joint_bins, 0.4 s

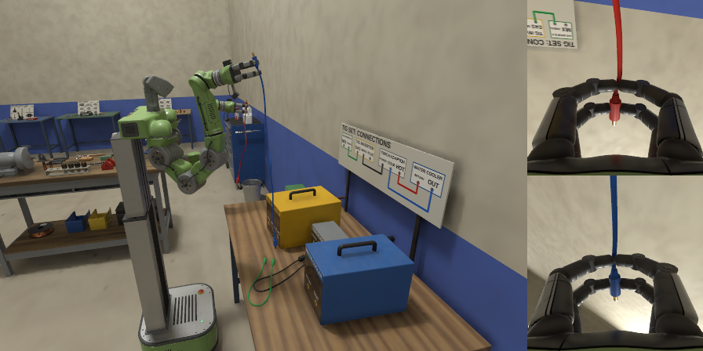R joints 31 47 75 70 145 109 57, 480 -434 880, 84 -50 21, 50 86 3, 0, tips 19 -9 131, 18 6 132, -18 12 130, -18 -14 130. L joints 8 11 76 97 45 -128 -43, 547 262 642, 98 14 -16, -15 99 -2, 0, tips 18 10 131, 18 -5 130, -18 -13 129, -18 13 129. Torso joints 749. Base. Camera 244 -1541 877, 20 92 -35, 97 -22 -2

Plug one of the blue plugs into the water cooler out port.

128 128 128 128 128 128 128 0 128 128 128 128 128 128 128 128 128 128 128 128 128 128 128 128 128 128 128 0 128 128 128 128 128 128 128 128 128 128 128 128 128 128 128 128
